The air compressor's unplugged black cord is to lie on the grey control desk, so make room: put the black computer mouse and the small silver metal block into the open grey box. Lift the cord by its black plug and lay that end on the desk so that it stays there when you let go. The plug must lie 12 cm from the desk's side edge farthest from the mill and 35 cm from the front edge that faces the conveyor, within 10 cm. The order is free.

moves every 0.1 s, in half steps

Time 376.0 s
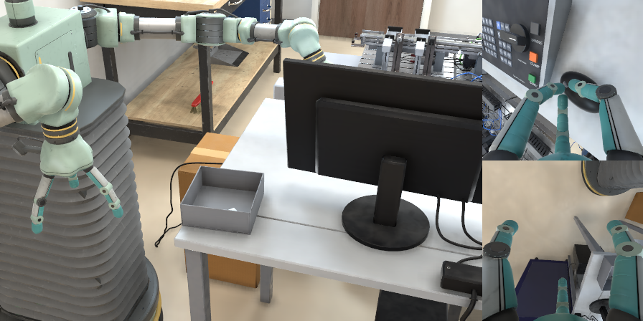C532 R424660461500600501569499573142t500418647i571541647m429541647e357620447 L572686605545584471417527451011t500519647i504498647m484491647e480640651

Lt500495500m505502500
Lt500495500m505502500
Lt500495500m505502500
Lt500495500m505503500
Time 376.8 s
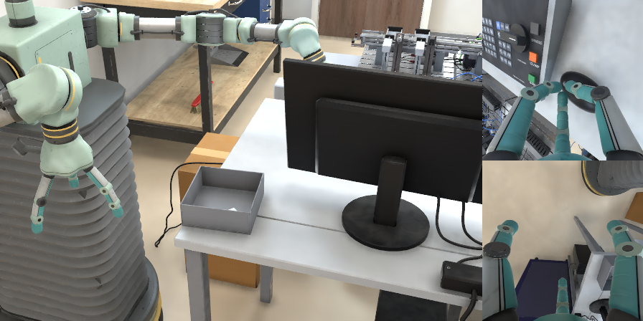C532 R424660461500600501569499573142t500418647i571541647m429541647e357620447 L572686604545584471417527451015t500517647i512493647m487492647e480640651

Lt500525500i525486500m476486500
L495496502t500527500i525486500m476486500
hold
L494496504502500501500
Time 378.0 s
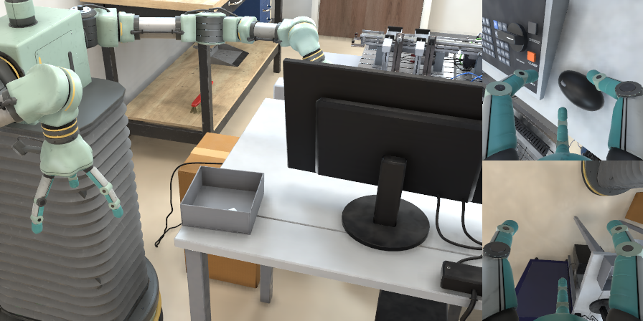C532 R424660461500600501569499573142t500418647i571541647m429541647e357620447 L571686605544585472417527451085t500551647i544475647m456475647e480640651

L495496502499498502500
L495496502
hold
hold
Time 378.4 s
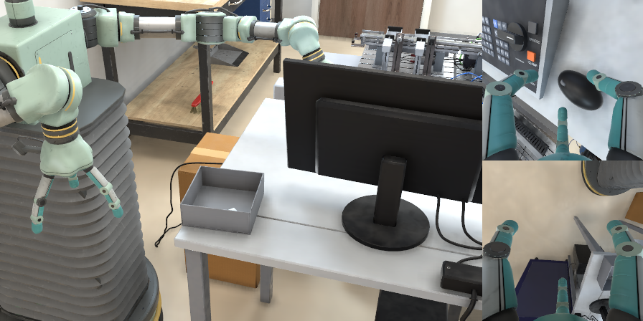C532 R424660461500600501569499573142t500418647i571541647m429541647e357620447 L570686605543586472417526450085t500551647i544475647m456475647e480639651

L497500503
L497502503
L495506502
L495506502
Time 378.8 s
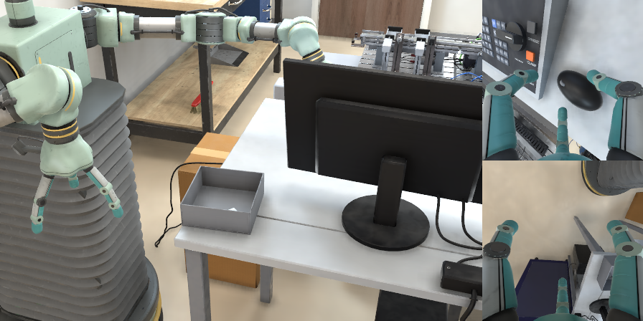C532 R424660461500600501569499573142t500418647i571541647m429541647e357620447 L570686605543586472417526450085t500551647i544475647m456475647e480640651

L495510502
L497510503
L497512503
L497510501
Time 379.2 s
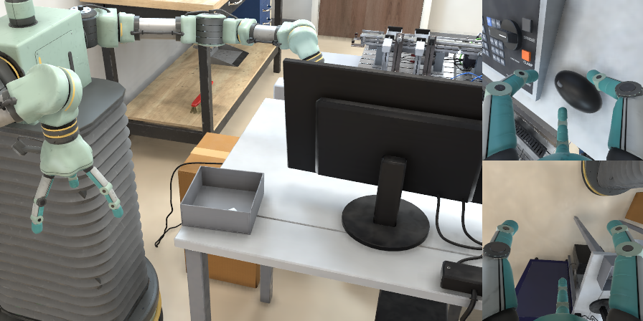C532 R424660461500600501569499573142t500418647i571541647m429541647e357620447 L570689605543586472417526450085t500551647i544475647m456475647e480641651

L497510501
L497510501
L497510503
L497510503
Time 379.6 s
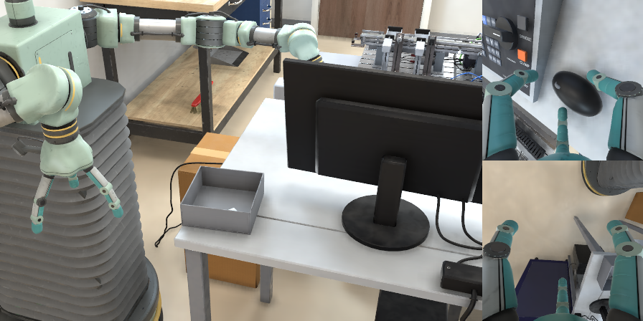C532 R424660461500600501569499573142t500418647i571541647m429541647e357620447 L570691605543586472417526450085t500551647i544475647m456475647e480642651

L497510503
L497508503
L497504501
L497500501
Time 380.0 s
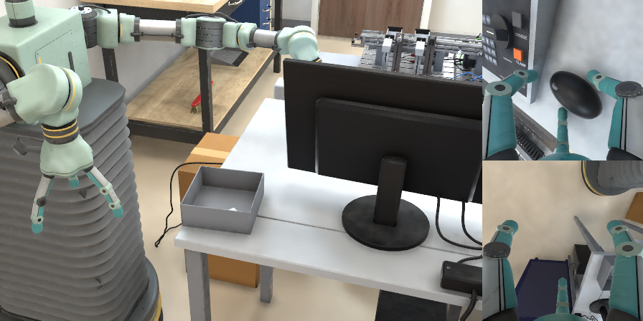C532 R424660461500600501569499573142t500418647i571541647m429541647e357620447 L570693605543586472417526450085t500551647i544475647m456475647e480643651

hold
hold
Lt500493500i493504500m507504500
L497498501t500488500i490506500m510506500
Lt500488500i490506500m510506500
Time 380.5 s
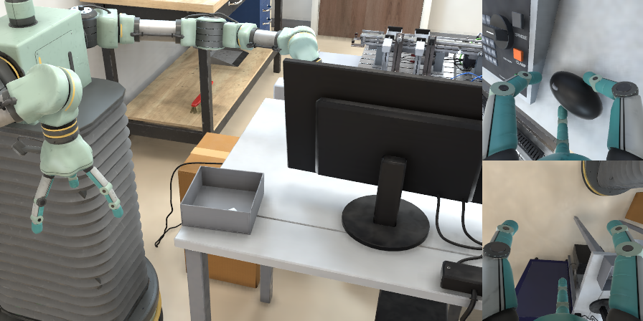C532 R424660461501600501569499573142t500418647i571541647m429541647e357620447 L570693605543586472417526450070t500543647i537479647m463479647e480643651

Lt500497499i496502499m504502499
Lt500494498i492505498m509506498
L497498503t500488497i486508496m516511496
Lt500484496i483510495m519512494
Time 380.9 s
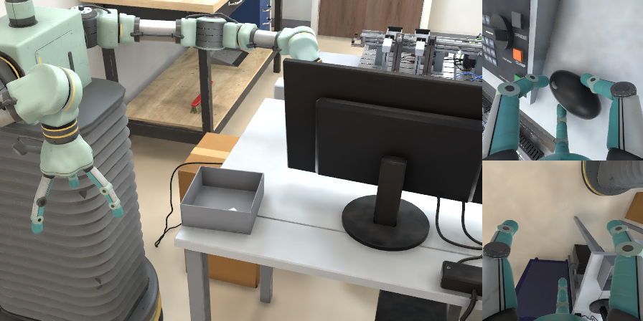C532 R424660461500600501569499573142t500418647i571541647m429541647e357620447 L570693605543586472417526450056t500540646i526485644m468478646e480644650

Li488507496m516513494
Lt500483496i492505497m515517494
L495498502t500486497i499500500m510516496
Lt500489498i502499501m506515497
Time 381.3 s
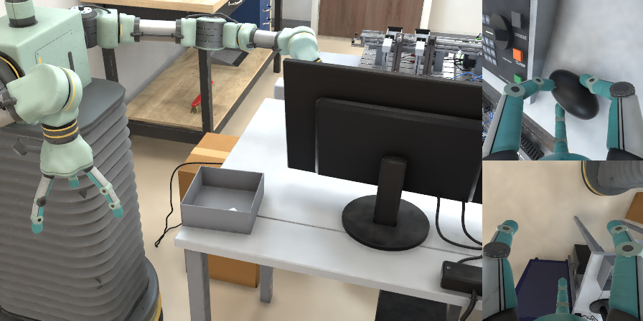C532 R424660461500600501569499573142t500418647i571541647m429541647e357620447 L570693605543586472417526450051t500539646i520488642m470477646e480644651

L495500502t500491499i505497502m504514498
L497500503t500493499i506496503m503512499
Lt500493499i505497502m504511499
Lt500494499m504510498
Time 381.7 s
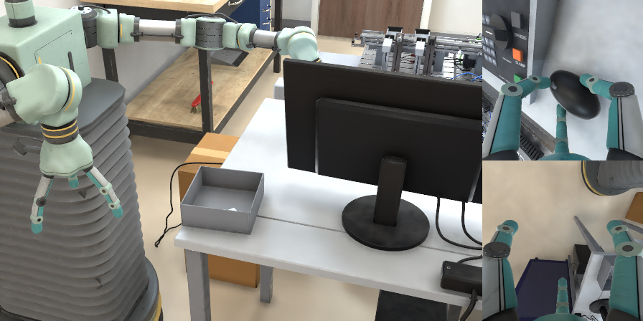C532 R424660461501600501569499573142t500418647i571541647m429541647e357620447 L570693605543586472417526450057t500539647i526485645m467478647e480644651

Li502499500m504509498
Li501500500m505510498
Lt500493499i499501500m506511498
Lt500491498i497502499m508512497
hold
Lm507512497
Lt500492499i500500501m506512498
Lt500493499i501499501m506511498
hold
Lt500494499i502499500m505510499
Lm504509499
Lt500495499i503499500m504508499
L497498503t500494499i502499500
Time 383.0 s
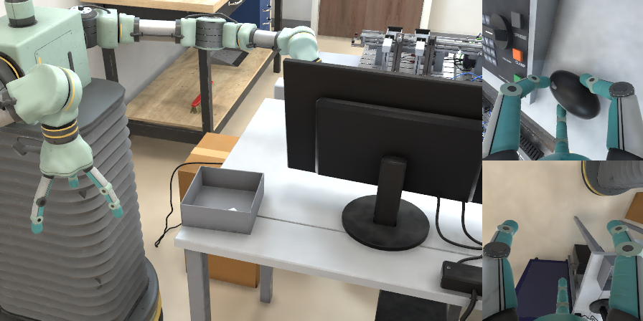C532 R424660461501600501569499573142t500418647i571541647m429541647e357620447 L570693605543586472417526450058t500539647i527484645m467478647e480644651

L497496503t500493499i499500500m505510498
L495490502t500492498i497502499m507512497
L492486503t500491498i496502499m508512497
L490482502i498501499
L490480502t500492498m507511497
